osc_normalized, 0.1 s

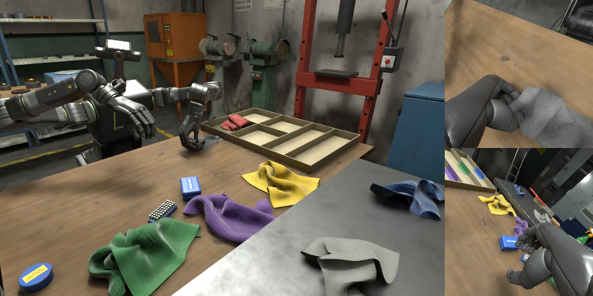R 629 -174 966, 24 11 -97, 88 40 26, 45, tips 15 17 124, 21 77 125, 4 77 125, -13 78 122, -28 79 110. L 556 86 824, 13 31 -94, 35 87 34, 5, tips 18 -40 122, 21 -61 126, 4 -59 125, -13 -56 122, -28 -57 109. Base. Camera 1356 -553 1272, -64 65 -42, 72 70 -2

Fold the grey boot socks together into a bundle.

[0.001, 0.003, 0.000, 0.000, 0.000, 0.000, 0.06, 0.000, 0.000, 0.000, 0.000, 0.000, 0.000, 0.000, 0.000, 0.000, 0.000, 0.000, 0.000, 0.000, 0.000, 0.000, -0.005, 0.018, 0.032, -0.029, 0.006, 0.014, 1.00, 0.000, 0.000, 0.000, 0.000, 0.000, 0.000, 0.000, 0.000, 0.000, 0.005, 0.008, -0.002, 0.000, 0.000, 0.000, 0.000, 0.000, 0.000]
